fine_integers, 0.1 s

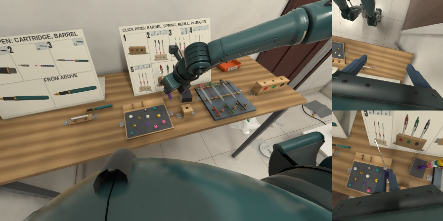R 484 -140 118, 47 22 -86, 41 -91 0, 9. L 311 365 287, 0 0 -100, 0 100 0, 110. Base. Head -16 51. Camera 103 -21 478, 61 -18 -77, -28 -96 0
48378,-13988,11819,-28552,-6164,-7888,862,31076,36484,28749,3,-31413,28,11000,0,0,0,-2813,8839

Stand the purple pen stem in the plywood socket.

47434,-15602,12364,-25784,-9634,-9118,0,31070,36445,28755,3,-31416,0,11000,-18,-16,0,-2805,8837
